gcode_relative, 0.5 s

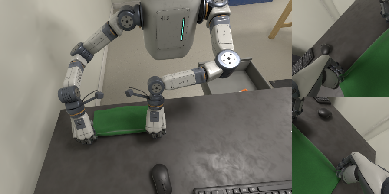R 429 -387 159, -14 -3 -99, 97 20 -14, 1, tips 16 41 124, 22 57 126, 3 55 125, -13 54 122, -29 58 111. L 430 -125 160, -14 4 -99, -97 17 14, 2, tips 12 -38 123, 22 -53 125, 4 -56 125, -13 -57 122, -29 -58 110. Camera 736 -127 790, -62 -2 -79, 7 99 -8

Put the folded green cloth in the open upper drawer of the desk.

T1 G91 G1 X-0.2 Y-0.2 Z4.6 A0.0 B0.0 C0.0 S37.2
T1 M100 (thumb) -0.7 -10.2 1.0
T1 M100 (index) 0.3 8.3 -0.1
T1 M100 (middle) 1.6 8.6 -0.4
T1 M100 (ring) 1.2 7.6 -1.3
T1 M100 (little) 1.3 5.4 -1.5
T2 G91 G1 X0.1 Y0.1 Z3.7 A-0.5 B-0.5 C-0.5 S37.5
T2 M100 (thumb) -0.4 10.2 1.6
T2 M100 (index) -0.6 -6.3 -0.3
T2 M100 (middle) -0.2 -6.9 0.0
T2 M100 (ring) 1.0 -4.9 -0.8
T2 M100 (little) 1.2 -4.9 -1.3
